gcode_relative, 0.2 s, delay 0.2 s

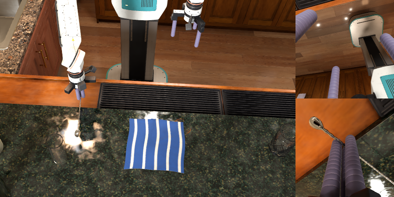R 702 -240 46, 0 0 -100, -9 100 0, 9. L 519 227 284, 0 0 -100, 0 -100 0, 116. Camera 1596 33 1218, -61 2 -79, -3 100 5

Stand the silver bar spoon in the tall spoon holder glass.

T1 G91 G1 X1.3 Y-0.9 Z7.3 A-1.1 B0.2 C1.0 S0.0
